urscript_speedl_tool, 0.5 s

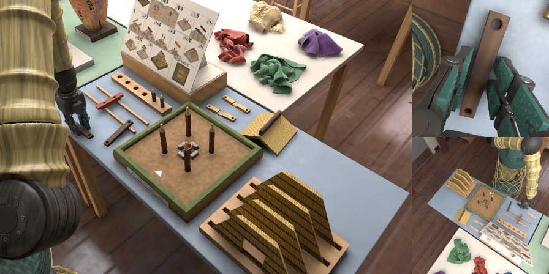R -455 891 915, 0 100 -1, 65 1 76, 29. Base. Camera 877, 0 72 70, 100 0 0

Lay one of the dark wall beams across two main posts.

speedl(in_tool([-0.012, 0.002, -0.053, 0.00, 0.00, 0.00]), a=5)
rq_move(231)
set_base([0.000, 0.000, 0.000])
